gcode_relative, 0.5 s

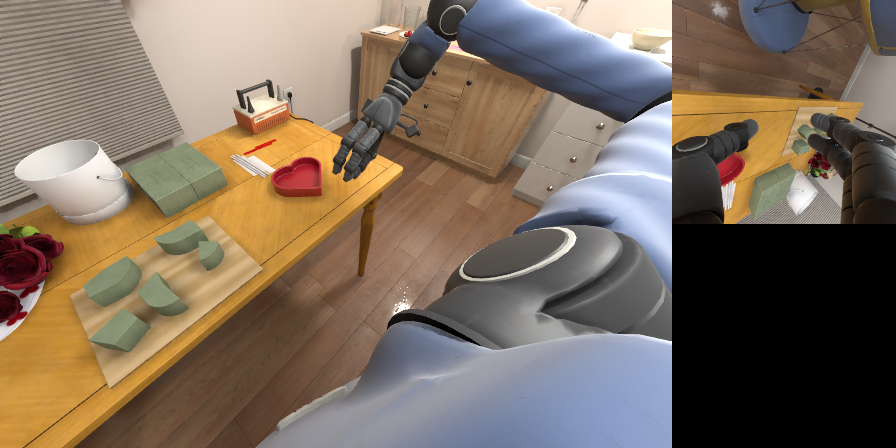R 495 -386 965, -1 64 -77, -35 72 61, 67, tips 0 -45 176, 15 44 178, -15 44 178. Camera 115 -55 1343, 53 -40 -75, -60 -80 0

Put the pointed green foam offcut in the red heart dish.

G91 G1 X-3.1 Y66.8 Z-0.3 A0.9 B-3.3 C10.6 S67.7
